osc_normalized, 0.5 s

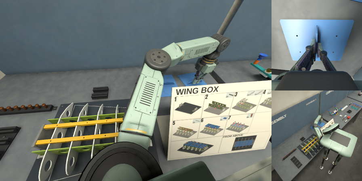R 588 -548 14, 0 0 -100, 100 -5 0, 3. Base. Head -17 49. Camera 231 -23 481, 63 -20 -75, -30 -96 0

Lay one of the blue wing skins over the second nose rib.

[0.019, 0.102, 0.448, 0.005, -0.002, 0.050, 1.00, 0.000, 0.000, 0.000, 0.000, 0.000]
